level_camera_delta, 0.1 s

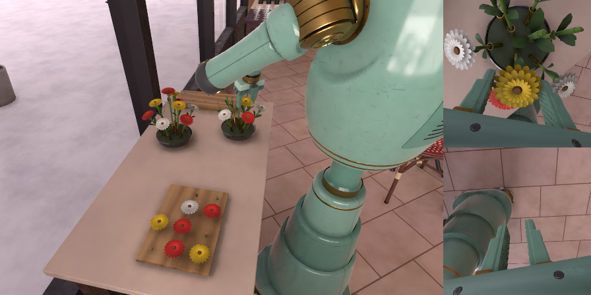R 553 547 1005, 0 100 0, 83 0 56, 22. L 100 557 976, -8 97 22, 89 -3 45, 56. Base. Camera 1551, 0 63 77, 100 0 0

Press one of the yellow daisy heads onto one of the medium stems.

R499500501500500500500 L498506500499500500490 B500500500
